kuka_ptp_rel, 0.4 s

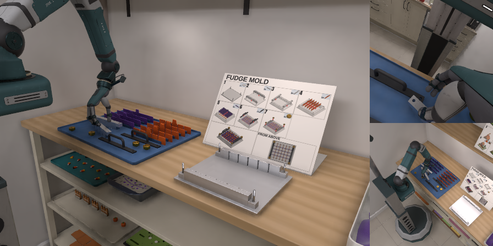R joints -14 51 107 55 -153, 401 57 925, 8 -26 -96, -99 12 -11, 34, tips 15 22 124, 24 72 125, 7 71 125. Torso joints 780. Base. Camera -267 -925 1309, 73 60 -33, 63 -77 0

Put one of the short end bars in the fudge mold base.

PTP_REL {A1 -8.70, A2 10.51, A3 -19.06, A4 15.69, A5 23.30}
GRIP(19.8)
SET_thumb({thumb_x -0.6, thumb_y 1.5, thumb_z 0.6})
SET_index({index_x 0.0, index_y -3.6, index_z 0.0})
SET_middle({middle_x 0.0, middle_y -3.1, middle_z 0.6})
